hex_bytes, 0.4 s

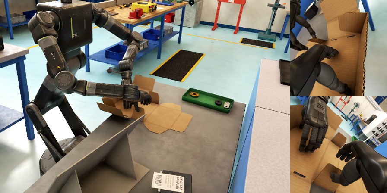R 28 709 1250, 13 95 27, 40 -30 87, 45, tips 14 17 124, 21 77 125, 4 77 125, -12 78 122, -27 80 109. L -65 761 1377, 2 100 -4, -18 4 98, 96, tips 15 12 123, 21 -106 124, 5 -104 125, -13 -107 121, -28 -103 103. Base. Camera 776, 4 46 89, 100 -8 0

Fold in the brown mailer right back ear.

7FC916A219948077FD89F80880380D80080080080080080080080080080080080080280C8057E680B7FD1797FF7F28028008008008027E37FC800800800800800800800800800
